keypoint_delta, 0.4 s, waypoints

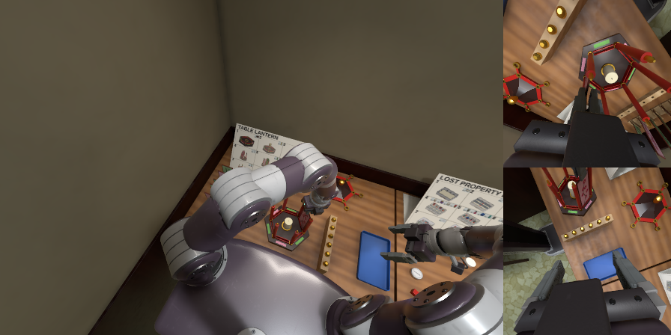R 457 685 184, -33 91 24, 57 0 82, 92. L 246 810 352, -1 100 9, -99 0 -13, 9. Base. Camera 1817, 0 81 58, 100 0 0

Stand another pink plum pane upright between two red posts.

R498499501503502498503502498 L453460511492499493499499505 B500500500
